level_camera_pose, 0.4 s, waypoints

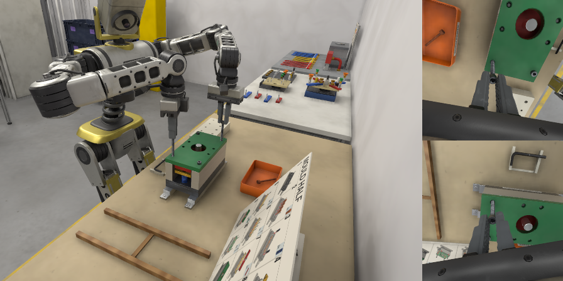R -91 375 731, 1 100 -1, 8 1 100, 12. L 66 376 853, 0 100 1, -92 0 38, 11. Base. Camera 1436, 3 47 88, 100 -6 0
R477594433501600499508501600012 L517594463500600501408500538011 B500500500

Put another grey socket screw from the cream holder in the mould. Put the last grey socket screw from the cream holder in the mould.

R477600433500600500508500600000 L516600463500600499408501539000
